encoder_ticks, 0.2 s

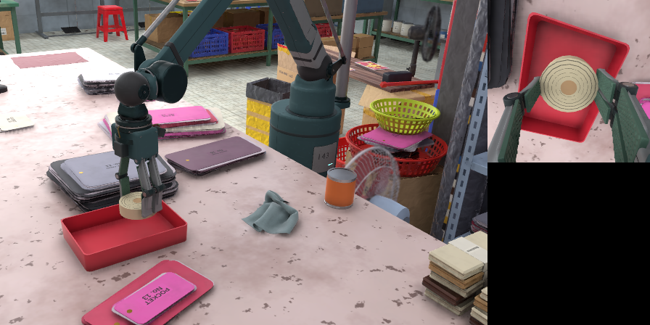R joints 69 44 123 0 90 5, 374 -908 854, 0 0 -100, 96 27 0, 96. Torso joints 88. Camera 1522 -1387 1515, -74 53 -41, 57 82 3
2836,2554,3452,2047,3074,2107,96,88

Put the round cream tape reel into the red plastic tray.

2836,2557,3455,2047,3075,2108,87,88
